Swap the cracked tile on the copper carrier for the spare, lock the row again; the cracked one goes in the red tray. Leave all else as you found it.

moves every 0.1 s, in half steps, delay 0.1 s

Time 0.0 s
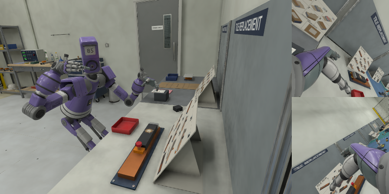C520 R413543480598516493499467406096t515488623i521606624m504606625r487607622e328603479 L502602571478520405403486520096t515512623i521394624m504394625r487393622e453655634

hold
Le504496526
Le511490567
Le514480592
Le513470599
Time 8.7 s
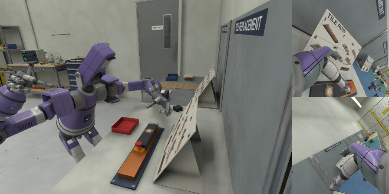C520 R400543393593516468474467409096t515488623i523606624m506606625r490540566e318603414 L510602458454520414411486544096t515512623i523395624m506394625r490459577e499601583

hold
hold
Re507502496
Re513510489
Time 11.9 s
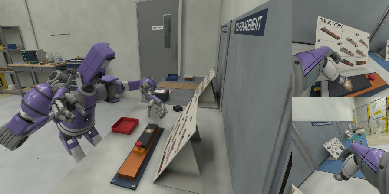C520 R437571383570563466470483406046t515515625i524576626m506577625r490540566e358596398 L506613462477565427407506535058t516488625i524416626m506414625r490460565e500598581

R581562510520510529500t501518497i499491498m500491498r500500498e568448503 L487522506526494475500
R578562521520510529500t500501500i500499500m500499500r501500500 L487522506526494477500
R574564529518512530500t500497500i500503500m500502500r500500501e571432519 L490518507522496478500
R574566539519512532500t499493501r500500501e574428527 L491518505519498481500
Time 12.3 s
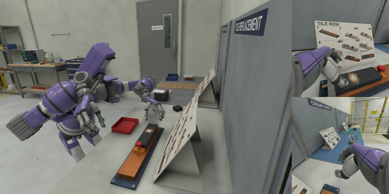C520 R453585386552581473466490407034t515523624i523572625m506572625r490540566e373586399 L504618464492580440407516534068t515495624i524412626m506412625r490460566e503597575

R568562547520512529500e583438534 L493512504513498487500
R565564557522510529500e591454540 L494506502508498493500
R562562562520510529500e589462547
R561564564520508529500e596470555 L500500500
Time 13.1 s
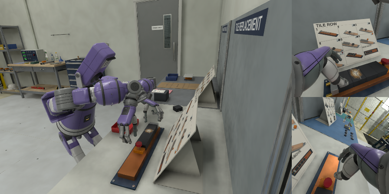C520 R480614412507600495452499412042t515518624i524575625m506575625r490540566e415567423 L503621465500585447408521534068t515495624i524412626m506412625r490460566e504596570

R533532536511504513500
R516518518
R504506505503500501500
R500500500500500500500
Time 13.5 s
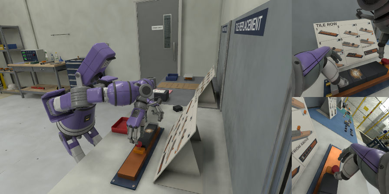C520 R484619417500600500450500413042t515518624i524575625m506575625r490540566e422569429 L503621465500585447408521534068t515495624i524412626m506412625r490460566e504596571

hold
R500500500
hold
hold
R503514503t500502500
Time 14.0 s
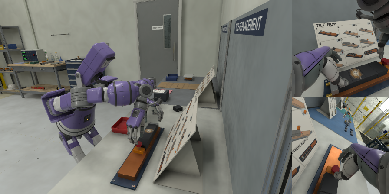C520 R484619417500600500450500413042t515518624i524575625m506575625r490540566e422570429 L503621465500585447408521534068t515495624i524412626m506412625r490460566e504596571

R504528507t501513498i500495499m500495499r500500499
R504536507t500503500i500498500m500498500r500500499
R503534503t500508499i500496500m500496500
R500522500t500495501i500500501m500500501r500500501
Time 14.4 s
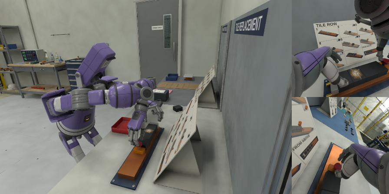C520 R485624418500600500450500413031t515526624i524572625m506572624r490540565e423572429 L503621465500585447408521534068t515495624i524412626m506412625r490460566e504596571

hold
hold
Rt500503500i500497500m500497500
Rt500506500i500494500m500495500
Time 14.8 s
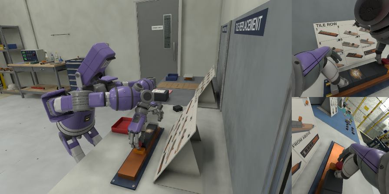C520 R485626418500600500450500413035t515522625i524572626m506572625r490540566e424574429 L503621465500585447408521534068t515495624i524412626m506412625r490460566e504596571

Ri500494500m500495500
Rt500505500i500494500m501500500
Rt500505500i500499500m500501500
Rt500509497i499494498m500494498r500500499
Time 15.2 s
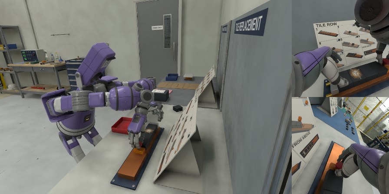C520 R484626418500600500450500413025t515528625i524567626m507570626r490540566e424574429 L503621465500585447408521534068t515495624i524412626m506412625r490460566e504596571

Rt503528489i498483495m499483494r500500497
Rt504537481i497477491m499478490
Rt504537482r500500497
Rt504538481i496477491m499479490r500500497
Rt505539480r500500497
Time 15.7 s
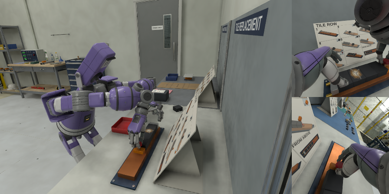C520 R485627418500600500450500413020t516531624i524565625m506567625r490540563e424574429 L503621465500585447408521534068t515495624i524412626m506412625r490460566e504596571

Rt505538481m500479491r500500497
hold
Rt504536483i497478492m500480492r500501497
Rt504535484i497479493m499481492
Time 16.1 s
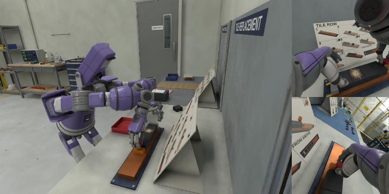C520 R484626418500600500450500413020t516531624i524565625m506567625r490541559e424574429 L503621465500585447408521534068t515495624i524412626m506412625r490460566e504596571

R501500502500492500500t503533485i497480493m499482492r500501498
R501500502500478500500t503531486i497481493m500483492r500501498
R500500500500452500500t503531487m500483493r500501499e469480474
R500500500502418499500t503530487r500501499
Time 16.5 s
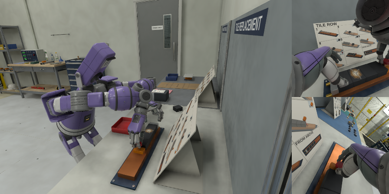C520 R485626418500600500466500406020t515531624i524565626m505566625r490542556e420572426 L503621465500585447408521534068t515495624i524412626m506412625r490460566e504596571

R500500500502396499500m500484493
R500500500500390500500m501484493e417490438
R500500500500386500500i497482494
R500500500502388499500t504532486e413512444
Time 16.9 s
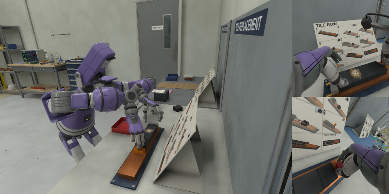C520 R484626418500600500545500411020t515530624i524565625m506566625r490543556e403570413 L503621465500585447408521534068t515495624i524412626m506412625r490460566e504596571

R500500500502390499500t502517495i499491497m500491497
R500500500500392500500t500501500i501500500m499500500
R502500499500394500500t500501500e448538469
R502500499502400499500i500499500
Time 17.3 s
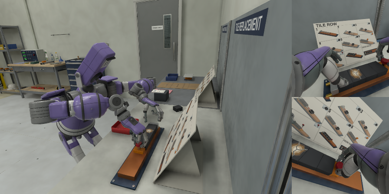C520 R484626418499600500592500461023t514528624i524565626m505567625r490543556e391574406 L503621465500585447408521534068t515495624i524412626m506412625r490460566e504596571

R501500497502406499500t501504499m501499499r500497510
R501500496500406500500t500513497i499495499m501495499r500498509e510556491
R503500495500406500500t499521494i498491497m501492497r500500504e534572500
R503502497500400500500t500529489i498487495m500488495r500500497
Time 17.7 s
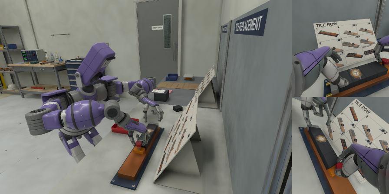C520 R484626418500600499595501530022t518528625i524563625m506566625r490540564e388583402 L503621465500585447408521534068t515495624i524412626m506412625r490460566e504596571

R503502497501396502500t500526491i498490497m500490496r500500497
R503500497500410500500t499512497i499495499m500495499r500500501
R504500499502436499500t499499500i499500500m500500501r500500503
R504500501501466502500t498498500i500501500m500502500
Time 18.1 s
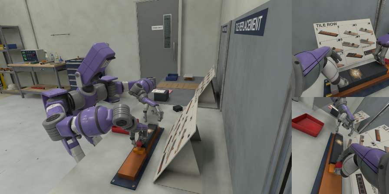C520 R484626418501600500552499585022t521528625i524564625m507566625r490541563e404593408 L503621465500585447408521534068t515495624i524412626m506412625r490460566e504596571

Rt497498500i500501500m500502500
Rt497498500i500502500m500503500
Rt498498500i500503500m500504500
Rt499497500i500504500
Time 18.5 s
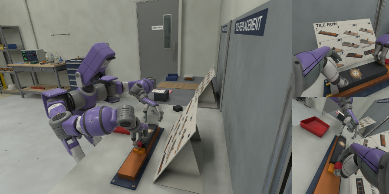C520 R485626418500600500548500588029t518524625i524567625m507569625r490541564e407593409 L503621465500585447408521534068t515495624i524412626m506412625r490460566e504596571

R498500501500498500500i500502500
Rt499499500i500502500
R499502498500500500500t498500500r500500501
Rt498501500r500500502
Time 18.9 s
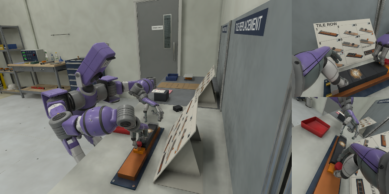C520 R484626418500600500547500588033t517522625i524570626m507571625r490541564e406593409 L503621465500585447408521534068t515495624i524412626m506412625r490460566e504596571

R500500500500510500500i499501500
R498498501500524500500
R496498501498552501500t499500500e445496472
R498500501500586500500
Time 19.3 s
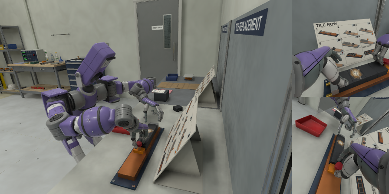C520 R484626418500600500558500582033t516523625i524571626m507571625r490541566e404593408 L503621465500585447408521534068t515495624i524412626m506412625r490460566e504596571

R498500501500602500500e421476469
R498500501502604499500
R499498503501600497500
R501500502499600498500
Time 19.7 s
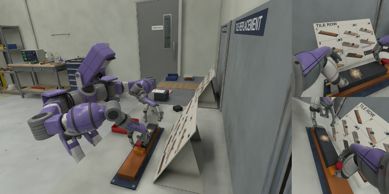C520 R484626418499600500597501523033t515522625i523571626m507571625r490541566e390588402 L503621465500585447408521534068t515495624i524412626m506412625r490460566e504596571

R501500502500600500500
R501500504500604500500e529458518
R501500502500610500500
R503498501500612500500e569468537
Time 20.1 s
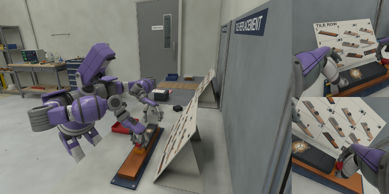C520 R484626419499600500587501451033t515522625i523571626m507571625r490541566e390580403 L503621465500585447408521534068t515495624i524412626m506412625r490460566e504596571

R502500499500614500500
R502500499498614501500e587480556
R501502502499614503500e590482565
R501500502499612503500e588486572
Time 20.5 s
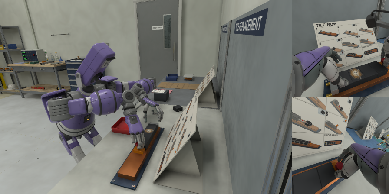C520 R484626418501600501512501401033t515522625i523571626m507571625r490541566e410574416 L503621465500585447408521534068t515495624i524412626m506412625r490460566e504596570

R501500502499608503500t500505500i500497500m500497500e580482579
R501500502499584503500t500507500i500495500m500495500
R501498504500548500500i500494500m500495500e534494540
R499500503500508500500t500506498i500498499m500498499
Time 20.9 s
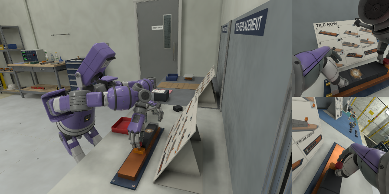C520 R484626418500600500456500410025t515527625i524568626m507569626r490541566e421573427 L503621465500585447408521534068t515495624i524412626m506412625r490460566e504596570

R499498503500474500500t502520493i499491497m499491496r500500498e483476493
R498500501501434502500t504533485i498483494m499484492r500500497
R498498501500404500500t504538481i497479492m499480491r500500497
R497498499500392500500t504540479i497478492m499479491r500500497
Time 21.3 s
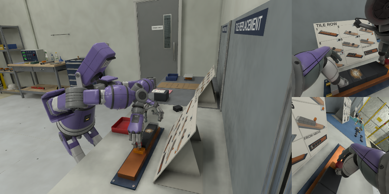C520 R484626419500600500484500401021t516531624i524567625m506567624r490541563e418569425 L503621465500585447408521534068t515495624i524412626m506412625r490460566e504596571

R499498498502388499500r500500497
R499498498502386499500t504537481m500481492r500500497
R499498498502386499500t503533484i497482494m501483493r500501497e413522444
R499498498500388500500t502528487i497485495m501486494r500501497
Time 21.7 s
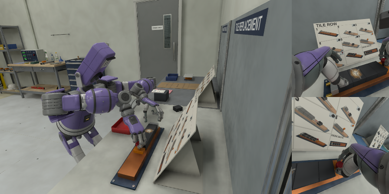C520 R484626419499600500569501428020t516531624i524566625m505566625r490541559e396570409 L503621465500585447408521534068t515495624i524412626m506412625r490460566e504596571

R502498499500392500500t501523491i498488497m501489496
R502498499502396499500t501521493i498489497m501490496r500501498e455538472
R501498497501400497500t501520493
R502498499501404497500t501520493i499491497m500491497r500501499
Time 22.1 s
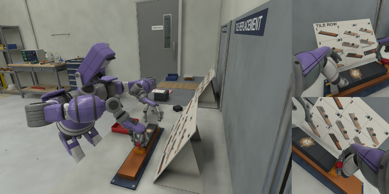C520 R484626418499600500599501486021t515530624i523566625m506567625r490542556e388576404 L503621465500585447408521534068t515495624i524412626m506412625r490460566e504596571

R502498499502406499500e521574493
R502498499500404500500t502525491i498489497m500489496e547578504
R502498499500394500500t502528489i498488496m500488495
R503498501500396500500t501520493i499491497m500492496
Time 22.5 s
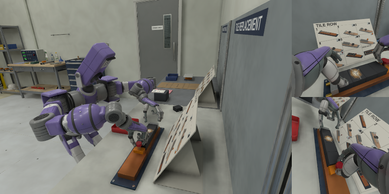C520 R484626418500600500584500554021t516530624i524566625m506566625r490543556e391590402 L503621465500585447408521534068t515495624i524412626m506412625r490460566e504596571

R503498503500420500500t500506498i500497499m500498499
R503498503500454500500t499499500i500501500m500501500
R501498504501494502500t499499500i500502500m500502500
R501500502499528503500t498499500i500502500m500503500
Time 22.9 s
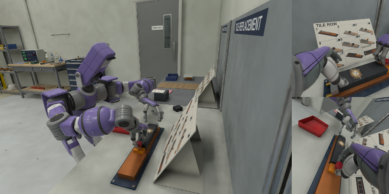C520 R484626418501600500552499586026t516525624i524566625m506567625r490543556e404593408 L503621465500585447408521534068t515495624i524412626m506412625r490460566e504596571

R498502501499568503500t499500499i500503500m500503500e438496470
R498500501499596503500t499499499
R496498501500602500500i500501500
R499500503499602498500e449466485
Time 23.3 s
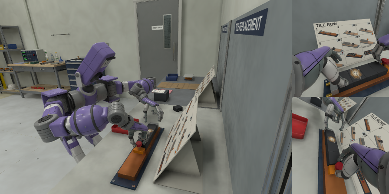C520 R484626418499600499591501541030t515524624i524569625m506570625r490543556e391591402 L503621465500585447408521534068t515495624i524412626m506412625r490460566e504596571

R501500502499600498500t500498500r500499504
R501500502502598499500t500499501i500501501m500501501r500498506
R501500502502600499500r500498507
R501500502500608500500r500499505
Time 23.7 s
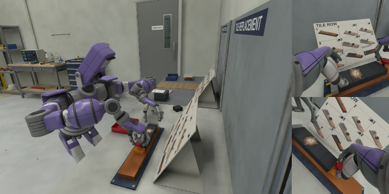C520 R484626418499600500598501479032t515523624i524570625m506571625r490541561e388585402 L503621465500585447408521534068t515495624i524412626m506412625r490460566e504596571

R500498500498614501500r500499504
R502500499498616501500i500501500e579470542
R503500501498616501500
R501500502498614501500e590486559
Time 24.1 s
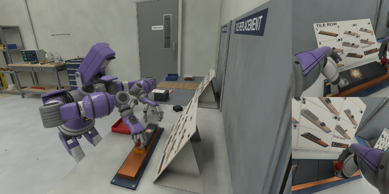C520 R484626418501600501541500409033t515523624i524571626m506571626r490540566e404578410 L503621465500585447408521534068t515495624i524412626m506412625r490460566e504596571

R501502502499612503500e583474570
R500500500501612502500e580466579
R501496502499598503500t500506500i500493500m500495500e566474575
R501498502499566503500e547490554
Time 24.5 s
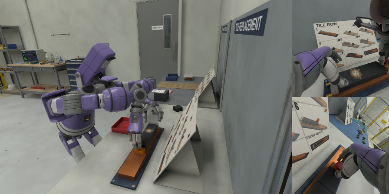C520 R484626418501600501472501404032t515523624i524571626m506571626r490540566e417574421 L503621465500585447408521534068t515495624i524412626m506412625r490460566e504596570

Rt500505500m500494500
R499500503500494500500t501510497i498493498m500494498r500501499e496488501
R499500503500454500500t503522492i498489496m500489495r500500497e470476478 L500500500
R498500501500416500500t503526490i498486495m500487494r500500497
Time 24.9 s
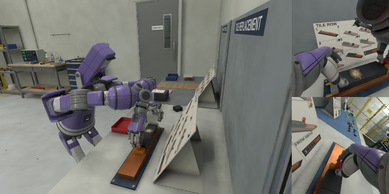C520 R484626418500600500460500408023t515529624i524566626m506567626r490540565e422572428 L503621465500585447408521534068t515495624i524412626m506412625r490460566e504596571

R498500501503396501500i498486495r500500497
R498498501503388501500t503530487i497484494m499485493r500500497
R498498501502386499500r500500497
R498498501501388497500t502528488m499486494r500500497
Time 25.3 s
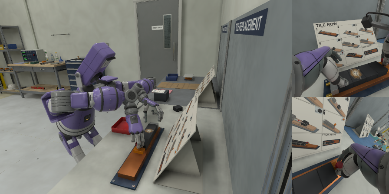C520 R484626419499600500534500406021t516530624i524566625m506567625r490540561e408569416 L503621465500585447408521534068t515495624i524412626m506412625r490460566e504596571

R500498500502388499500t502527489i498484495r500501497e416526449
R500498500500392500500
R500498500502394499500t502526490i498485496m500487495r500501498
R499498498502400499500i498486496r500501499
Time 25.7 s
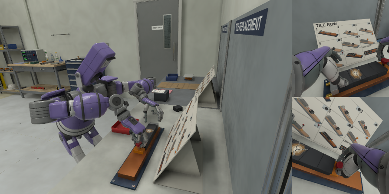C520 R484626418499600500595501469021t515530624i524565625m505567625r490541557e389577404 L503621465500585447408521534068t515495624i524412626m506412625r490460566e504596571

R501498497502404499500t502524491r500501499e487536487
R502498499499404498500t502523492i498487496m500488496r500501499
R502498499499408498500t502522492i498488496m501489496e529564499
R502498499500400500500t502521493i498490497m501491496
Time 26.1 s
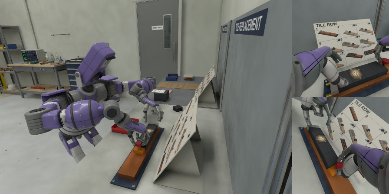C520 R484626418500600499593500538022t515529624i524565625m506566625r490543556e389587402 L503621465500585447408521534068t515495624i524412626m506412625r490460566e504596571

R502500499501394502500t501519494i498491498m500492497
R503498501500406500500t500509498i499496499m499496499
R503498501500436500500t499500500i500499500m499500500
R501500502500464500500t499499500i500501500m500501500
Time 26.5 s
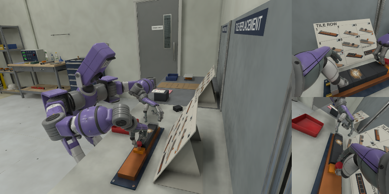C520 R484626418501600500556499583023t516528624i524566626m506566625r490543556e401592406 L503621465500585447408521534068t515495624i524412626m506412625r490460566e504596570

R501500502499486503500i500501500m500502500
Rt498500499i500502499m500503500
Rt498498500i500503500m500504500
Rt499497499i500504500m500502500
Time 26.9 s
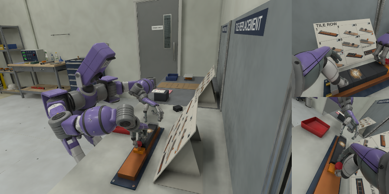C520 R484626418500600500547500588029t515525624i524568625m505570625r490543556e406592409 L503621465500585447408521534068t515495624i524412626m506412625r490460566e504596571

Rm500501500
R498500501500504500500r500500501
R500500500500516500500t500500501r500499505
R500502500500536500500t500500501m501500500
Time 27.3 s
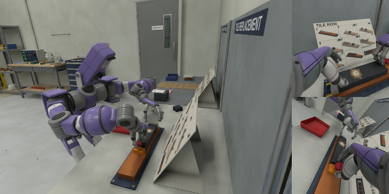C520 R484626418500600500551500586033t515522624i524571625m505570625r490542558e405592408 L503621465500585447408521534068t515495624i524412626m506412625r490460566e504596571

R499502498500570500500r500499505e437490468
R497500499500596500500r500499505
R496498501500604500500r500499505
R499498503499600498500
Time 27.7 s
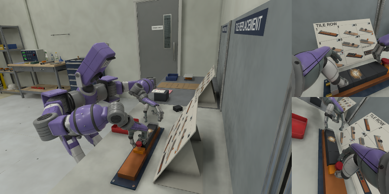C520 R484626418499600499587501549033t515522624i524571625m506570625r490541564e394590403 L503621465500585447408521534068t515495624i524412626m506412625r490460566e504596571

R501498502499600498500e470456497
R501500502501598497500
R501500502502602499500
R501500504502608499500
